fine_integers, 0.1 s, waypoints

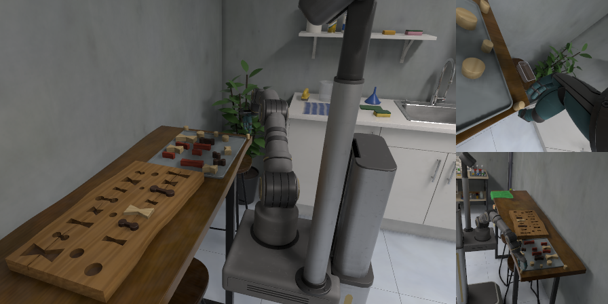R 275 -585 50, 0 1 -100, 49 -87 -1, 33, tips 12 16 105, 20 62 105, 5 62 105. Base. Camera 1 746 580, 24 -87 -43, -96 -27 1
27508,-58463,5028,-30319,-8001,37,3275,1238,1648,10451,2009,6191,10511,536,6176,10536,0,0,0

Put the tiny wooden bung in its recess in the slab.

27459,-58795,4512,-30347,-8051,-45,3277,1207,1561,10444,2007,6197,10509,534,6110,10532,37,39,2
